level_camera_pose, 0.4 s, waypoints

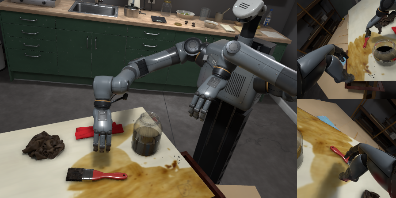R -75 681 730, 0 100 0, 13 0 -99, 54, tips 17 12 124, 27 81 124, 6 82 125, -16 82 121. L 257 496 752, 0 100 1, 62 -1 79, 58, tips 17 -10 124, 27 -84 125, 6 -84 125, -16 -84 121. Camera 1684, 7 53 84, 99 -14 0
R481670432500600500513500401054t500500500i500500500m500500500r500500500 L564624438500600501562499579058t500500500i500500500m500500500r500500500

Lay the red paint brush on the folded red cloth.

R486674411499600499507499400054m500501500r500499500 L564624438500600501561499579059r500501500
